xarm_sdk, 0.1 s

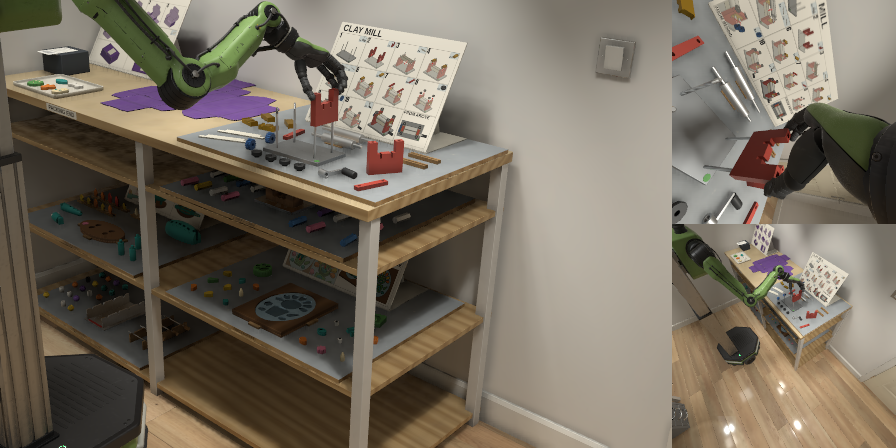R 546 -469 182, -7 -59 -80, 99 -11 0, 79, tips 16 0 124, 22 97 125, 4 91 125, -12 89 122. Base. Camera -1046 -1622 652, 76 53 -38, 58 -81 3
arm.set_servo_cartesian([545.5, -468.8, 182.4, 180.0, 36.4, 83.5])
arm.set_gripper_position(697)
arm.move_thumb(15.5, 0.2, 124.2)
arm.move_index(21.8, 96.7, 125.1)
arm.move_middle(4.1, 91.1, 125.3)
arm.move_ring(-12.1, 89.0, 121.6)
base.move(0.0, 0.0, 0.0)

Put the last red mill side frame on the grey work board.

arm.set_servo_cartesian([546.6, -471.1, 225.6, 179.7, 38.2, 82.8])
arm.set_gripper_position(578)
arm.move_thumb(15.5, 3.2, 125.2)
arm.move_index(20.3, 90.8, 126.1)
arm.move_middle(4.1, 92.3, 125.3)
arm.move_ring(-12.1, 88.8, 121.7)
